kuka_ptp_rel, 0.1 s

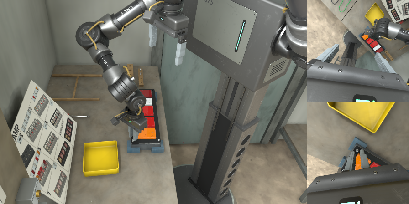R joints 60 22 -108 107 -69 -35 160, 345 -151 83, 0 0 -100, 21 -98 0, 15. L joints 138 -4 -97 118 -55 36 -139, 314 -39 541, 0 0 -100, 0 -100 0, 110. Torso joints 944. Base. Camera 795 490 967, -49 -57 -66, -79 61 6

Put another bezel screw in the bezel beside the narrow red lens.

R: PTP_REL {A1 0.01, A2 1.44, A3 -0.36, A4 2.33, A5 -0.28, A6 -0.84, A7 -0.46}
